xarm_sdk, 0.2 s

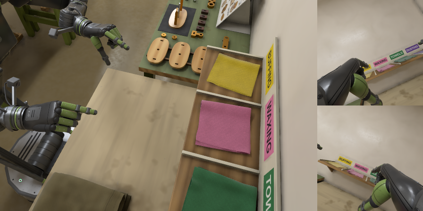R 504 -130 328, 72 35 -61, 64 1 76, 72, tips 15 -12 123, 15 106 124, 6 44 74, -10 40 66, -22 39 59. L 502 127 329, 72 -34 -60, -64 -1 -77, 72, tips 15 13 123, 15 -105 124, 7 -43 74, -10 -40 66, -22 -39 60. Base. Camera 776 -420 896, -12 56 -82, 96 27 4
right.set_servo_cartesian([503.7, -130.5, 328.3, 128.4, -12.7, 106.1])
right.set_gripper_position(640)
right.move_thumb(14.6, -12.5, 122.5)
right.move_index(15.1, 105.8, 123.6)
right.move_middle(6.2, 43.9, 73.8)
right.move_ring(-9.9, 40.0, 65.9)
right.move_little(-21.6, 39.4, 58.9)
left.set_servo_cartesian([502.0, 126.9, 329.2, -128.1, -13.0, -105.5])
left.set_gripper_position(638)
left.move_thumb(14.9, 12.6, 122.8)
left.move_index(15.0, -105.4, 123.8)
left.move_middle(6.7, -43.5, 74.0)
left.move_ring(-10.1, -39.9, 65.8)
left.move_little(-21.5, -39.2, 59.6)
base.move(0.0, 0.0, 0.0)

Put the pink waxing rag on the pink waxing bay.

right.set_servo_cartesian([502.5, -130.6, 328.9, 128.3, -12.7, 106.1])
right.set_gripper_position(639)
right.move_thumb(14.7, -12.6, 122.5)
right.move_index(15.2, 105.3, 123.7)
right.move_middle(6.1, 43.9, 73.8)
right.move_little(-21.4, 39.4, 59.0)
left.set_servo_cartesian([500.9, 126.8, 329.8, -128.1, -13.0, -105.5])
left.set_gripper_position(636)
left.move_thumb(15.3, 11.9, 122.9)
left.move_index(15.3, -104.8, 124.0)
left.move_middle(6.6, -43.2, 74.1)
left.move_little(-21.5, -39.4, 59.4)
base.move(-56.0, 0.0, 0.0)
